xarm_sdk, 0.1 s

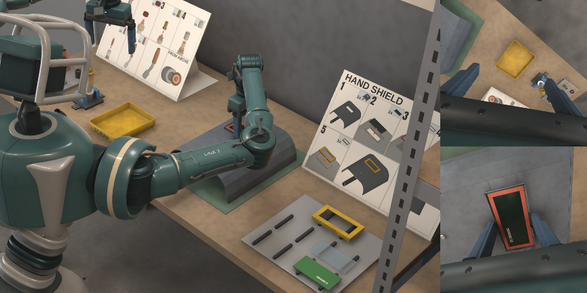R 562 -316 916, 0 0 -100, 91 -41 0, 59. L 478 49 1148, 0 0 -100, 0 100 0, 110. Base. Camera -1039 -812 2081, 76 27 -59, 35 -93 3
right.set_servo_cartesian([562.3, -316.2, 915.5, 179.8, -0.1, 65.8])
right.set_gripper_position(455)
left.set_servo_cartesian([478.4, 48.7, 1147.5, -180.0, 0.0, -180.0])
left.set_gripper_position(850)
base.move(0.0, 0.0, 0.0)

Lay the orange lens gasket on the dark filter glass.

right.set_servo_cartesian([562.3, -316.1, 914.5, 179.8, 0.0, 65.8])
right.set_gripper_position(480)
left.set_servo_cartesian([478.5, 48.6, 1147.6, -180.0, 0.0, -180.0])
